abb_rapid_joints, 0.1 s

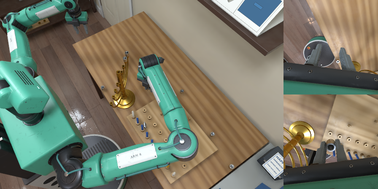R joints 104 26 -95 101 -78 89 -132, 549 -57 221, 0 -1 -100, 44 -90 1, 22. L joints 91 81 -68 115 101 -111 90, 445 451 284, 0 0 -100, 80 -60 0, 44. Torso joints 630. Base. Camera 226 -487 1146, 26 40 -88, 81 -58 -3
T_ROB_R: MoveAbsJ [103.6,26.1,-94.9,101.3,-77.9,89.2,-131.6], vmax, fine, tool0;
T_ROB_R: g_MoveTo 21.9;
T_ROB_L: MoveAbsJ [91.0,80.5,-67.7,115.5,100.7,-110.7,90.1], vmax, fine, tool0;
T_ROB_L: g_MoveTo 43.9;
Set_torso [630.0];
Set_base [0.0,0.0,0.0];

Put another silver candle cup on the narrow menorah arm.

T_ROB_R: MoveAbsJ [104.9,20.0,-92.9,97.6,-76.0,90.7,-128.8], vmax, fine, tool0;
T_ROB_R: g_MoveTo 13.4;
T_ROB_L: MoveAbsJ [91.0,80.5,-67.6,115.5,100.8,-110.7,90.2], vmax, fine, tool0;
Set_base [0.0,-0.2,0.0];
